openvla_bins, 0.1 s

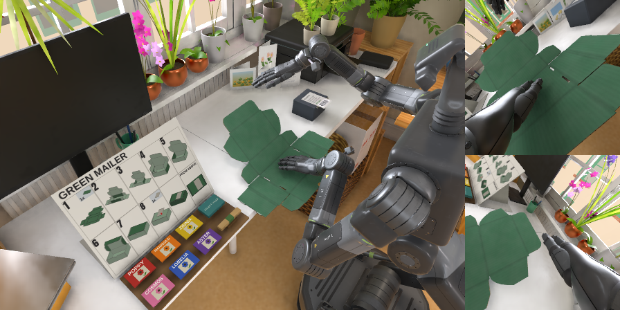R 187 -249 1246, -9 71 70, -99 -10 -3, 29, tips 56 104 74, 27 143 97, 4 153 102, -17 145 97, -40 123 85. L 270 89 1193, -5 66 75, 67 58 -47, 30, tips 55 -104 74, 26 -144 96, 4 -154 102, -17 -144 98, -40 -123 85. Base. Camera 1609, -2 -72 -69

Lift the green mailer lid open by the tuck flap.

133 126 135 128 120 120 78 128 128 128 128 128 128 128 128 128 128 128 128 128 128 128 128 128 128 128 128 128 39 128 128 128 128 128 128 128 128 128 128 128 128 128 128 128 128 128 128
